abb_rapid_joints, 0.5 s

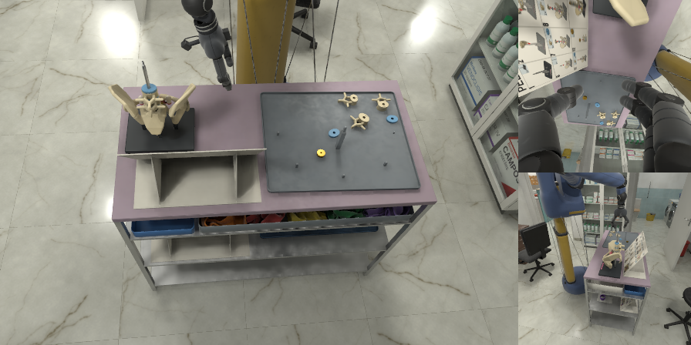R joints 68 120 -79 131 -65 12 -41, 316 -638 1202, 15 21 -96, -83 56 -1, 65, tips 0 -49 177, 15 38 178, -15 39 178. Torso joints 945. Base. Camera 1012 -1221 2159, -34 38 -86, 67 74 6
MoveAbsJ [67.5,119.6,-78.8,131.5,-64.8,12.1,-41.5], vmax, fine, tool0;
g_MoveTo 64.6;
Set_thumb [0.0,-48.7,176.8];
Set_index [15.2,38.0,178.0];
Set_middle [-15.2,38.7,178.0];
Set_torso [945.3];
Set_base [0.0,0.0,0.0];

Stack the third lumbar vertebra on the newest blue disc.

MoveAbsJ [65.1,104.4,-78.6,136.6,-66.3,-0.8,-29.1], vmax, fine, tool0;
g_MoveTo 49.3;
Set_thumb [0.0,-36.9,176.9];
Set_index [15.2,33.7,178.0];
Set_middle [-15.2,33.8,178.0];
